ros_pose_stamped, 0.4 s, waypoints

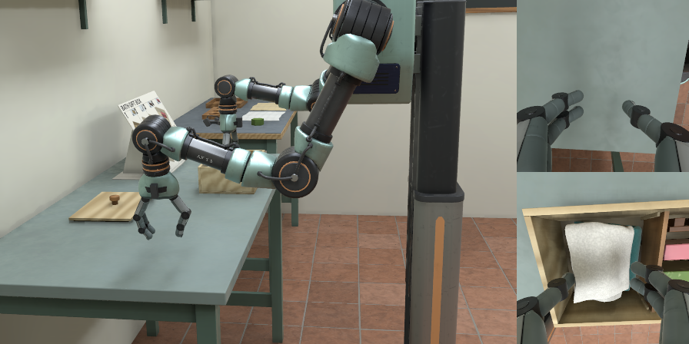R 481 -492 102, 0 0 -100, -1 -100 0, 71, tips 0 -45 145, 12 44 147, -12 44 146. L 512 197 85, -1 -17 -98, -100 -1 1, 50, tips 0 34 146, 12 -33 147, -12 -33 147. Base. Camera 110 1551 563, 13 -96 -24, -99 -13 -2
right_pose: {position: {x: 0.4811, y: -0.4915, z: 0.1015}, orientation: {x: 1.000, y: -0.005, z: 0.002, w: 0.001}}
right_gripper: {position: 0.0711}
right_thumb: {thumb_x: 0.0000, thumb_y: -0.0446, thumb_z: 0.1453}
right_index: {index_x: 0.0115, index_y: 0.0436, index_z: 0.1466}
right_middle: {middle_x: -0.0115, middle_y: 0.0435, middle_z: 0.1462}
left_pose: {position: {x: 0.5124, y: 0.1974, z: 0.0847}, orientation: {x: 0.709, y: -0.700, z: 0.059, w: 0.064}}
left_gripper: {position: 0.0501}
left_thumb: {thumb_x: 0.0000, thumb_y: 0.0342, thumb_z: 0.1456}
left_index: {index_x: 0.0115, index_y: -0.0329, index_z: 0.1468}
left_middle: {middle_x: -0.0115, middle_y: -0.0331, middle_z: 0.1468}
base: {forward: 0.0000, left: 0.0000, turn_left: 0.000}

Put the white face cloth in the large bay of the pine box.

right_pose: {position: {x: 0.4799, y: -0.4923, z: 0.1169}, orientation: {x: 1.000, y: -0.006, z: 0.001, w: 0.001}}
right_gripper: {position: 0.0693}
right_thumb: {thumb_x: 0.0000, thumb_y: -0.0436, thumb_z: 0.1453}
right_index: {index_x: 0.0115, index_y: 0.0430, index_z: 0.1472}
right_middle: {middle_x: -0.0115, middle_y: 0.0426, middle_z: 0.1462}
left_pose: {position: {x: 0.5124, y: 0.1975, z: 0.0847}, orientation: {x: 0.709, y: -0.700, z: 0.059, w: 0.064}}
left_gripper: {position: 0.0499}
left_thumb: {thumb_x: 0.0000, thumb_y: 0.0349, thumb_z: 0.1456}
left_index: {index_x: 0.0115, index_y: -0.0325, index_z: 0.1467}
left_middle: {middle_x: -0.0115, middle_y: -0.0327, middle_z: 0.1467}
base: {forward: -0.0001, left: 0.0002, turn_left: 0.000}
